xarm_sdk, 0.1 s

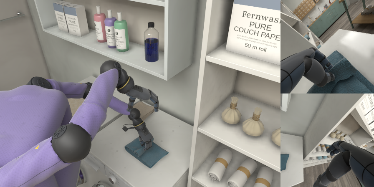R 490 73 510, 0 0 -100, 100 0 0, 83, tips 17 -11 104, 26 92 107, 7 92 107. L 498 291 53, 0 -2 -100, -65 76 -2, 5, tips 17 -20 106, 26 -40 106, 7 -41 106. Camera 478 -628 1062, 1 82 -57, 100 -4 -5
right.set_servo_cartesian([489.6, 73.2, 509.9, -180.0, 0.1, 90.0])
right.set_gripper_position(850)
right.move_thumb(16.7, -10.8, 104.2)
right.move_index(26.3, 91.8, 106.6)
right.move_middle(7.2, 91.8, 106.6)
left.set_servo_cartesian([497.9, 291.1, 53.5, -178.9, -0.6, -139.1])
left.set_gripper_position(51)
left.move_thumb(16.8, -20.0, 105.7)
left.move_index(26.3, -40.5, 106.5)
left.move_middle(7.2, -40.5, 106.5)

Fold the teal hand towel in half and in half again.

right.set_servo_cartesian([489.8, 73.1, 509.9, -180.0, 0.1, 90.0])
left.set_servo_cartesian([484.6, 305.4, 72.7, -178.9, -0.6, -139.2])
left.set_gripper_position(0)
left.move_thumb(20.6, -56.3, 90.6)
left.move_index(26.3, -19.8, 92.5)
left.move_middle(7.2, -28.9, 99.5)
